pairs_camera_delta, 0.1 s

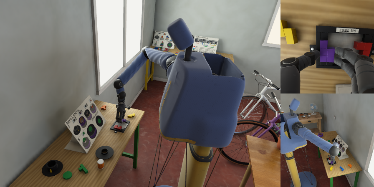R -175 240 1950, -4 87 49, -32 45 -83, 37, tips 0 -31 177, 15 29 178, -15 29 178. Base. Camera 1230, 5 -86 -50

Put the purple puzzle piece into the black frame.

position x=+0 y=+0 z=+0 grip=+4 thumb thumb_x=+0 thumb_y=-2 thumb_z=+0 index index_x=+0 index_y=+2 index_z=+0 middle middle_x=+0 middle_y=+2 middle_z=+0 | base forward=+0 left=+0 turn_left=+0.0
